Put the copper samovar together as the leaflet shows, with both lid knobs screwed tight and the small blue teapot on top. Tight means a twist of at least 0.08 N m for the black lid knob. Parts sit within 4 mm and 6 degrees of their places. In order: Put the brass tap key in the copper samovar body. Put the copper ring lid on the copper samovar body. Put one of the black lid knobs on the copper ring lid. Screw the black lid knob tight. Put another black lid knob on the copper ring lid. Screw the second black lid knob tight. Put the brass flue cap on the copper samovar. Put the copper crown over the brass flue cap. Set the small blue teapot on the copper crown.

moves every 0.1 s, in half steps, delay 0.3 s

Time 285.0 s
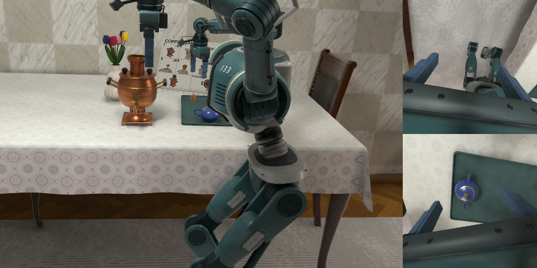C522 R507623723499600500462500592110e580564705 L471566528500600500491500600110e532530489

R539568500500528500500
R530568501500520500500e513514495
R517558500500512500500
R506544500e494500507
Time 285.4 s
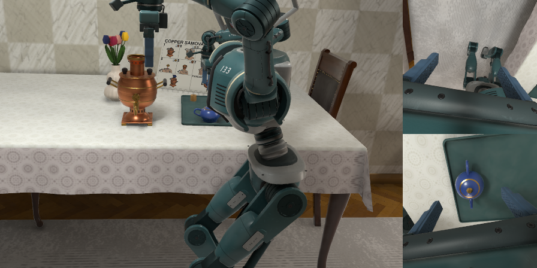C522 R517636723499600500486500599110e587565700 L471566528500600500491500600110e532530489

R502524499
hold
hold
hold
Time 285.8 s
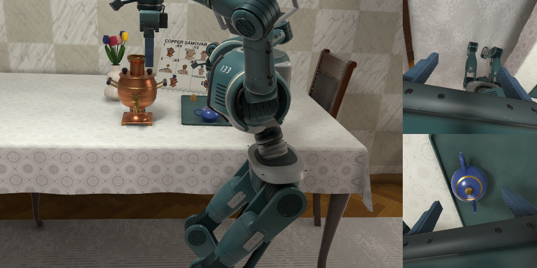C522 R521649723499600500496500600110e588567700 L471566528500600500491500600110e532530489

R500508500
R501518497
R503526497
R503530497
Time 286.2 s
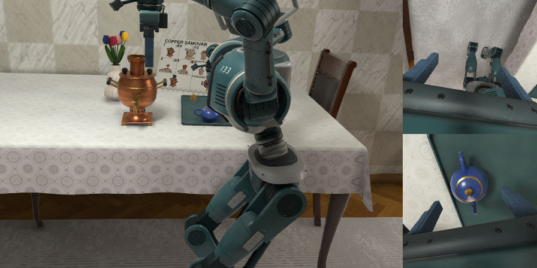C522 R521650723499600500496500600110e587566700 L471566528500600500491500600110e532530489

R501532497
R499532498
R499530498
R500530500
